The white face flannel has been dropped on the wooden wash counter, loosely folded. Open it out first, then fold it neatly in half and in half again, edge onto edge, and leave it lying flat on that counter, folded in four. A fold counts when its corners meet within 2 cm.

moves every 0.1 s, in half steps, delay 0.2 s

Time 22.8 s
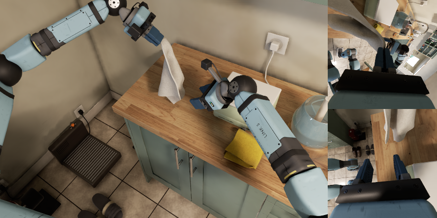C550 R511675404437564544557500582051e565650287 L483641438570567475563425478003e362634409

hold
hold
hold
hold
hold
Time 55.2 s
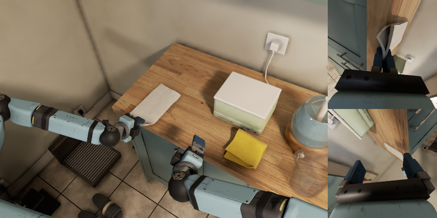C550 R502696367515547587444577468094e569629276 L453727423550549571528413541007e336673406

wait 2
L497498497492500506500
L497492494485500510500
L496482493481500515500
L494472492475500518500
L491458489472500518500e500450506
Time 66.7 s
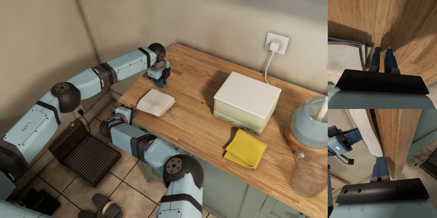C550 R447723435533551580475586456000e496666328 L474726471500600500557500582014e401664404

R510506512e500520497 L496506493
L491502489
L490498488
L490500488
L492500488
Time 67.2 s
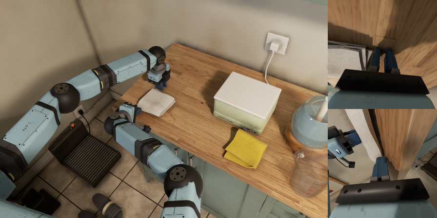C550 R449725438533550580476586456000e495672328 L473728469500600500557500582014e397664405

L493500490
L493500490
L494500492
hold
hold
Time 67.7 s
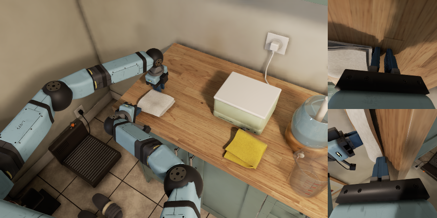C550 R449725438533550580476586456000e495671328 L471728466500600500557500582014e392664407

L506498505
L509496511
L510488515
L508480515
L506484508
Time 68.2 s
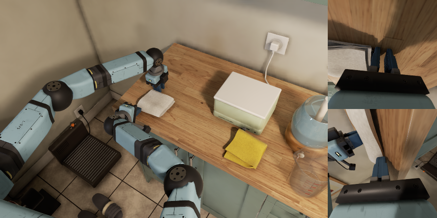C550 R449725438533550580476586456000e495671328 L472727467500600500557500582014e395664406

hold
hold
hold
R494488483e507476504 L500476497
R487474466500500500510e519454504 L495452490
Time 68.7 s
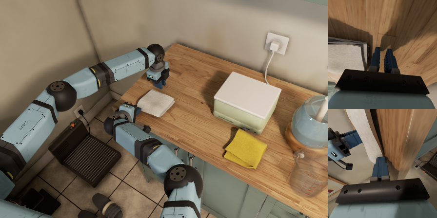C550 R449725438533550580476586456000e495671328 L473725469500600500557500582014e397663405

R490466452500500503507e523432505 L478444465
R498466443502500504516e537432499 L458456436
R514468429502500507500e563440491 L446476420
R529468415502498513518e574428482 L446494414e397482516
R539468411503498514500e581434474 L455506425e419488504
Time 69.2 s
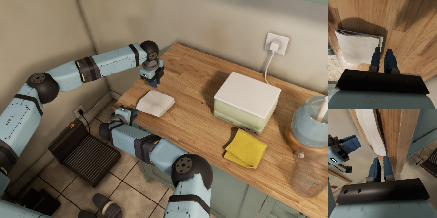C550 R448716423531550581473586457016e505656327 L465714457500600501557499582014e377655410

R541468409503498514513 L464514442
R543468412503498514500e578444463 L480528468
R551468416503500514512e566432461 L494538492
R561468423502500510500 L500534500
R570468431500500508512 L501526501
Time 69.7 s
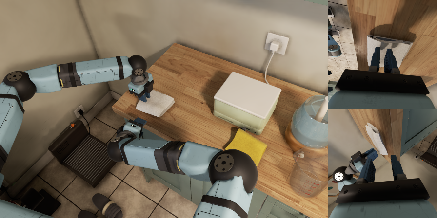C550 R459707399523550584463584460053e527638318 L457719444500600500557500582014e364655411

R577468435499500510500 L503522503
R580468438499500510511 L503520503
R578468439500502508500 L501514501
R579468442500502508512
R579468442499500510500
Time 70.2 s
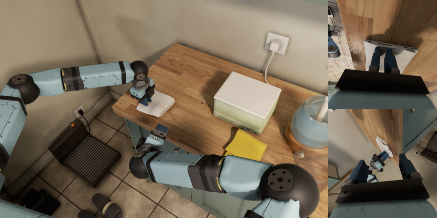C550 R482697379518552584455580460086e549628300 L458724445500600500557500582014e365658411

R577472443497500509506 L500502500
R562476454499500507500 L500484500
R544484467 L499466501500502500503
R523492484 L496452499
L488442492503500500519
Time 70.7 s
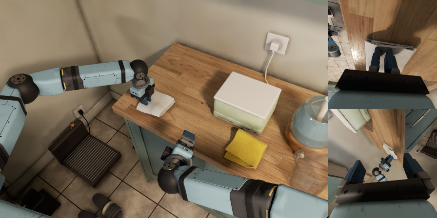C550 R497691367515553583450577460094e565623278 L458720445500600500557500582014e365656411

L472436483506498497500e457460499
L458432472507500496518
R499498499 L449430466508500494500
L446430464510500493518
R500500500 L445430462510500493500
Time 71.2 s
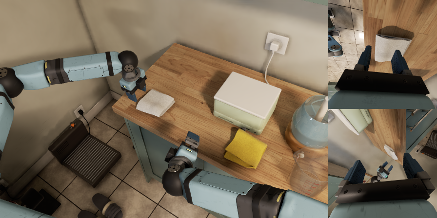C550 R498691367515553583450577460094e566623277 L449702439504600506557493582051e351648410

L445432462508500494517
L445432462508500494500
L448434465508500494508e436476478
L459448473507500496500
L472464480506500497500
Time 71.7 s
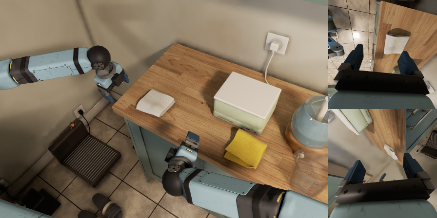C550 R498691367515553583450577460094e566623277 L434683429510598515556482581094e331641405

L487482491
L496494499
hold
hold
hold
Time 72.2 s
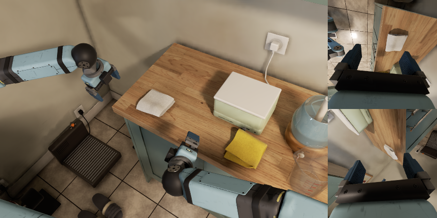C550 R498691367515553583450577460094e566623277 L430678426512598517556479580094e326640404

hold
hold
hold
hold
hold
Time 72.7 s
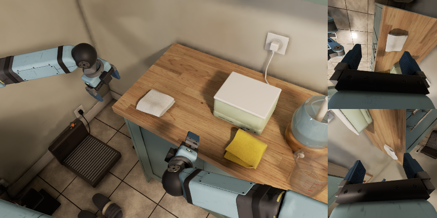C550 R498691367515553583450577460094e566623277 L430678426512598517556479580094e326640404

hold
hold
hold
hold
hold
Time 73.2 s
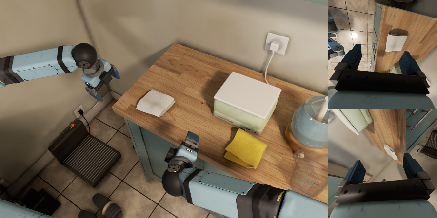C550 R498691367515553583450577460094e566623277 L430678426512598517556479580094e326640404

done
